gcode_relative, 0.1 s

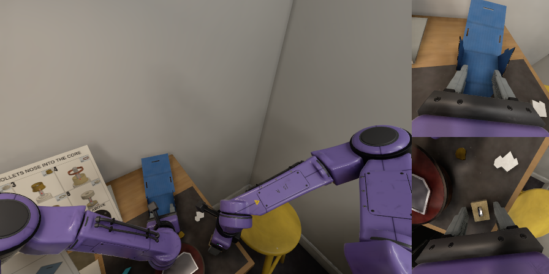R 348 -154 28, 14 15 -98, 74 -67 0, 58. L 517 -12 19, 84 -7 -54, -8 -100 0, 56. Base. Camera 126 -31 671, 72 -28 -64, -36 -93 0

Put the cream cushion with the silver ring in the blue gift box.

T1 G91 G1 X0.0 Y0.0 Z-0.6
